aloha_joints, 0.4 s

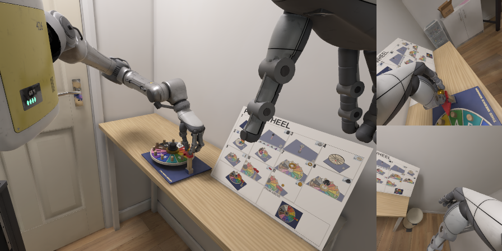R joints 46 83 -12 118 -101 91 -138, 514 -333 438, 0 0 -100, 100 0 0, 104, tips 9 -10 133, 25 112 135, 7 113 135, -11 113 131. L joints 23 65 -47 129 52 -51 12, 506 229 113, 0 -1 -100, -63 78 0, 11, tips 16 -38 134, 26 -64 135, 6 -65 135, -11 -47 60. Torso joints 823. Base. Camera 359 -524 519, 17 91 -38, 99 -16 5
[0.409, 1.138, -0.815, 2.252, 0.906, -0.884, 0.216, 0.10, 0.016, -0.038, 0.134, 0.026, -0.064, 0.135, 0.006, -0.065, 0.135, -0.011, -0.047, 0.060, 0.795, 1.449, -0.209, 2.061, -1.769, 1.581, -2.408, 1.00, 0.009, -0.010, 0.133, 0.025, 0.112, 0.135, 0.007, 0.113, 0.135, -0.011, 0.113, 0.131, 0.823, 0.000, 0.000, 0.000]

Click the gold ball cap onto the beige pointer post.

[0.404, 1.134, -0.818, 2.247, 0.901, -0.879, 0.213, 0.00, 0.015, -0.056, 0.128, 0.024, -0.055, 0.132, 0.006, -0.057, 0.131, -0.011, -0.047, 0.060, 0.795, 1.449, -0.209, 2.061, -1.769, 1.582, -2.407, 1.00, 0.009, -0.010, 0.133, 0.025, 0.112, 0.135, 0.007, 0.113, 0.135, -0.011, 0.113, 0.131, 0.823, 0.000, 0.000, 0.000]
